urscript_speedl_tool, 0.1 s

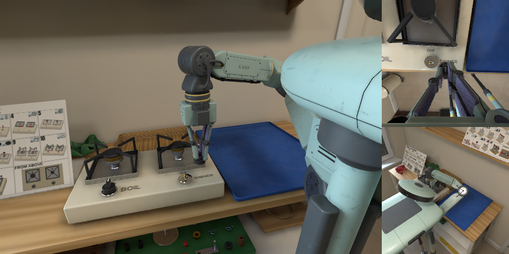R 13 292 509, 1 100 0, 97 -1 24, 9. Base. Camera 443, -1 39 92, 100 4 0

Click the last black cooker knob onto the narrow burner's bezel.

speedl(in_tool([-0.004, -0.124, 0.066, -0.03, 0.01, 0.11]), a=5)
rq_move(254)
set_base([0.000, 0.000, 0.00])
